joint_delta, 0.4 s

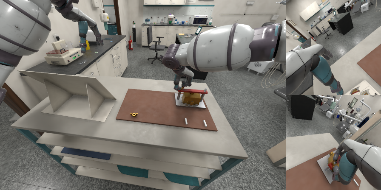R joints 137 18 -117 89 76 -88 122, 825 -41 111, 0 0 -100, 62 -78 0, 7, tips 13 37 132, 28 76 134, 9 54 91. L joints 96 61 -29 100 66 -98 23, 737 460 347, 0 0 -100, -100 0 0, 119, tips 21 14 152, 30 -130 154, 6 -130 154. Torso joints 423. Camera 224 26 507, 74 22 -63, 29 -96 0

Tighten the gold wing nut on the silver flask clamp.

R507548500555438593367517t517490501i496514501m500500503 L500500500499500500499500
